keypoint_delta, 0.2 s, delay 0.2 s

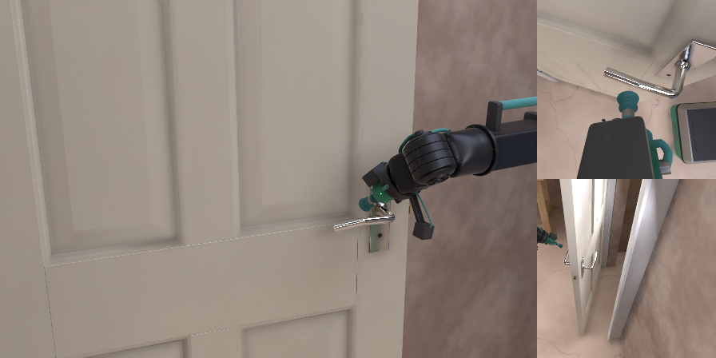R 158 517 1284, -42 64 64, 69 -22 69, 40. Camera 1586, -1 34 94, 100 2 0

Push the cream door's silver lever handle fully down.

R494503496504502501501498502
